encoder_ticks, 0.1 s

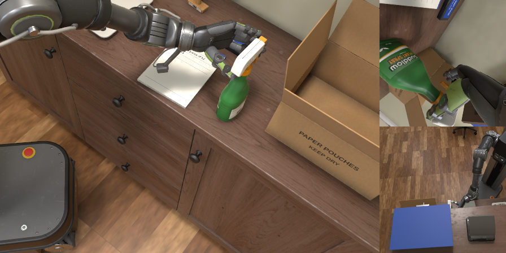R joints 108 -11 20 64 -142 -55 50, 714 -53 166, 63 -77 -7, 77 64 -7, 83, tips 16 -2 113, 25 100 110, 6 102 114, -12 102 110, -30 98 91. Torso joints 771. Camera 447 -567 805, 16 49 -86, 98 -15 10
3280,1923,2278,2775,437,1421,2614,83,16,-2,113,25,100,110,6,102,114,-12,102,110,-30,98,91,771

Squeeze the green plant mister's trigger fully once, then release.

3294,1910,2288,2803,448,1398,2617,83,16,-3,113,25,100,110,6,103,114,-11,102,110,-30,98,91,771
